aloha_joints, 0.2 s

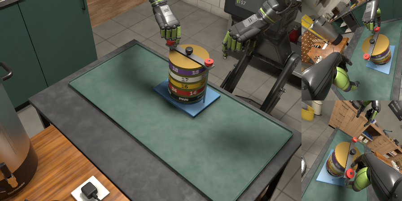R joints 100 37 -86 85 115 -68 -30, 514 -80 232, 0 0 -100, 21 98 0, 28, tips 15 17 124, 15 77 125, 6 43 74, -10 39 65, -21 39 58. L joints 110 55 -83 100 99 -73 10, 498 199 305, 1 -1 -100, -78 63 -2, 38, tips 15 -11 124, 15 -83 126, 6 -43 74, -10 -40 66, -22 -40 58. Torso joints 407. Camera 1241 614 899, -47 -54 -70, -73 68 -3
[1.912, 0.962, -1.446, 1.749, 1.735, -1.274, 0.166, 0.39, 0.015, -0.011, 0.124, 0.015, -0.083, 0.126, 0.006, -0.043, 0.074, -0.010, -0.040, 0.066, -0.022, -0.040, 0.058, 1.749, 0.642, -1.507, 1.491, 2.011, -1.181, -0.522, 0.29, 0.015, 0.017, 0.124, 0.015, 0.077, 0.125, 0.006, 0.043, 0.074, -0.010, 0.039, 0.065, -0.021, 0.039, 0.058, 0.407]

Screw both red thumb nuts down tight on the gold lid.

[1.915, 0.970, -1.443, 1.749, 1.738, -1.284, 0.163, 0.39, 0.016, -0.010, 0.124, 0.015, -0.083, 0.126, 0.006, -0.043, 0.074, -0.010, -0.040, 0.066, -0.022, -0.040, 0.058, 1.748, 0.646, -1.506, 1.494, 2.009, -1.181, -0.529, 0.29, 0.015, 0.017, 0.124, 0.015, 0.077, 0.125, 0.006, 0.043, 0.075, -0.010, 0.040, 0.065, -0.021, 0.039, 0.060, 0.407]
